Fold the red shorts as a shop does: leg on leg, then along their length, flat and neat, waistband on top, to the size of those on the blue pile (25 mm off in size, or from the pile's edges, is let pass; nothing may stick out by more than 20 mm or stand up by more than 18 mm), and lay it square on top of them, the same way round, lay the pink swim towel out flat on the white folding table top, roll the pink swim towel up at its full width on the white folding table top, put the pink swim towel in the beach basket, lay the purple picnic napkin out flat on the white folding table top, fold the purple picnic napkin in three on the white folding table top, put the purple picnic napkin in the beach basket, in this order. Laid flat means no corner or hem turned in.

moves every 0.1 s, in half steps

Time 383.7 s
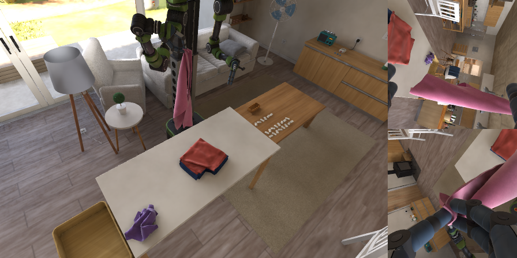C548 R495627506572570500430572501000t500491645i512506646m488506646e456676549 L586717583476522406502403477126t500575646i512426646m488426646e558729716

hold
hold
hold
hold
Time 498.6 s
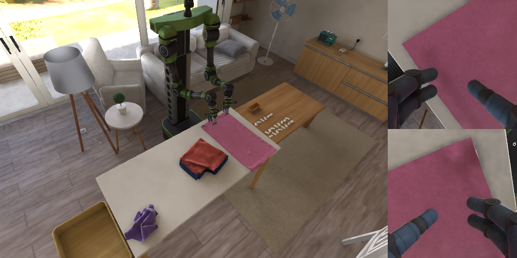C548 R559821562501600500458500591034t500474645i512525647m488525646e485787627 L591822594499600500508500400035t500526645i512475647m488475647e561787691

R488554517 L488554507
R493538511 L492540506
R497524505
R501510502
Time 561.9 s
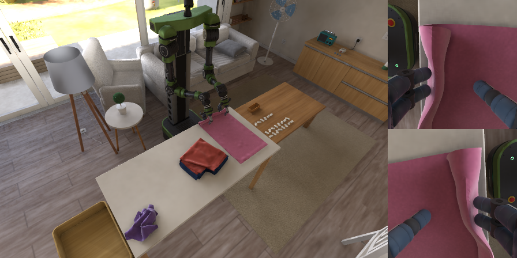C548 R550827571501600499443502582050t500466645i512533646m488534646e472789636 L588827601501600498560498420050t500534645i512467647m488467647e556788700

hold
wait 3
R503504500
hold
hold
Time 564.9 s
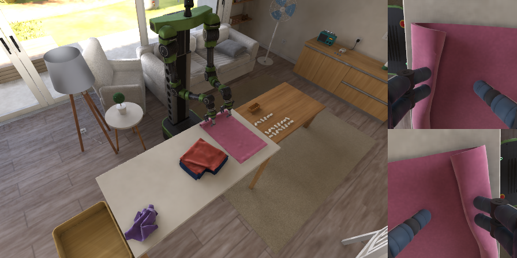C548 R554827566494599508443490582050t500466645i512533646m488534646e483787628 L592827596493599508560511421050t500534645i512467647m488467647e561786687

R511506491 L511506491
R510506490 L510506490
R510504490 L510506490
R510504490 L510504490
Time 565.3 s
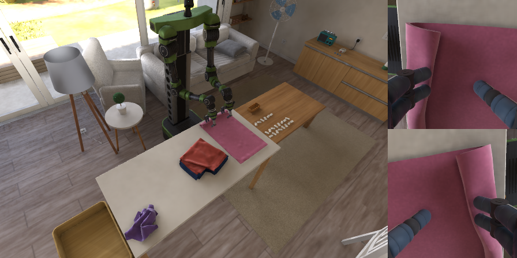C548 R556827564494599508443490582050t500466645i512533646m488534646e484787627 L593827594493599508560511421050t500534645i512467647m488467647e562786686

R511506491 L511506491
R511506491 L511506491
hold
hold
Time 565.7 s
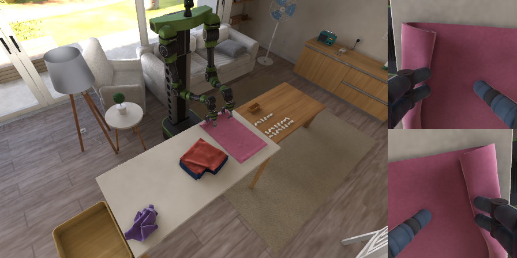C548 R557827563494599508443490582050t500466645i512533646m488534646e485786626 L595828593493599508560511421050t500534645i512467647m488467647e562785684

hold
hold
R504490502 L505490503t500508500i500492500m500492500
R507476505 L509476508t500517500i500483500m500483500
R508466507 L511466511t500519500i500481500m500481500
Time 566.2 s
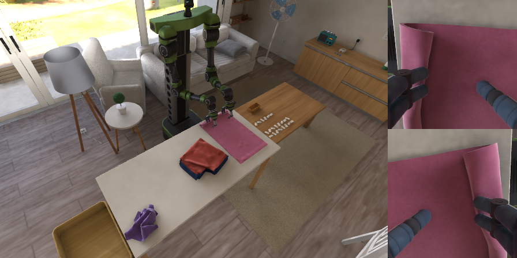C548 R557826563494599508443490582050t500466645i512533646m488534646e486786626 L595826593493599508560510421063t500541646i512461647m488461647e563785684

R509464511 L514464514
R510474523500500500500 L520474525495492504500
R514484537499500498500 L529488536489484509500
R517494548496500498500 L534500550484476512500
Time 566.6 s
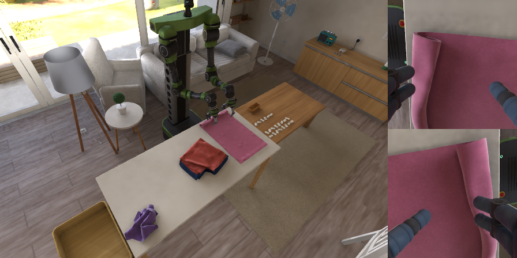C548 R558821566495600508443490582050t500466645i512533646m488533646e486786626 L597821596492599505563509423089t500554646i512448647m488448647e563786687

R521498552496500498500 L538504554483474514500
R521500552496500498500 L538506554483472514500
R520502551495500497500 L538506551484472515500
R518502552 L537508553484472515500
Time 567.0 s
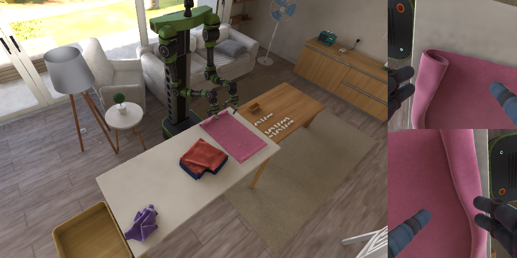C548 R561820574496600505443494582050t500466645i512533646m488533646e484787630 L603821605484599494573508432089t500554646i512447647m488447647e561788695

R518502552495500497500 L537508553484472515500
R519502554 L537508553483472514500
R521500552495500497500 L537508553483472514500
R521502552 L537508553483474514500
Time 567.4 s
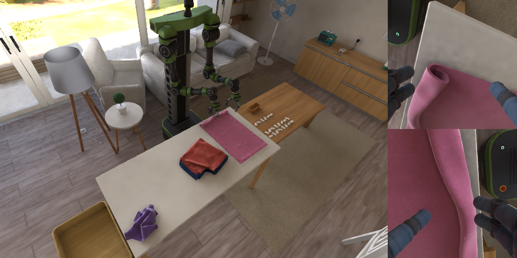C548 R564820583498600502443497582050t500466645i512533646m488533646e482787633 L608822613478596481582508444089t500554646i512447647m488447647e559788702

R518504549496500495500 L535510551484474512500
R513512536 L527516537489482509500
R509522521 L516518520
R506530508 L508522507
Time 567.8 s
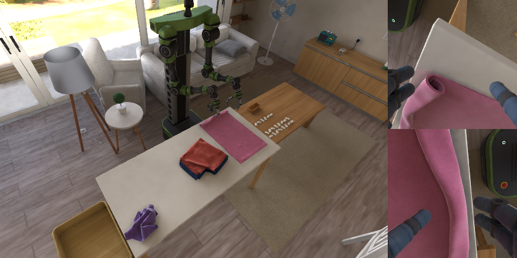C548 R566820589500600500443500582050t500466645i512533646m488533646e481788634 L612823619475593471588509453089t500554646i512447647m488447647e556789707

R506534501 L506524501
R504534499 L503526500
R503534500 L503524500
L503518500
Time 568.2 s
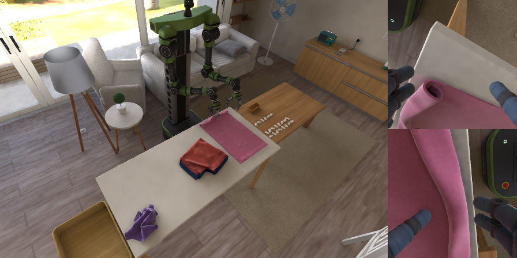C548 R566825590500600501443500582050t500466645i512533646m488533646e480788635 L612826619475593471588509453089t500554646i512447647m488447647e555789707

R502516499 L503512500
hold
hold
hold
hold
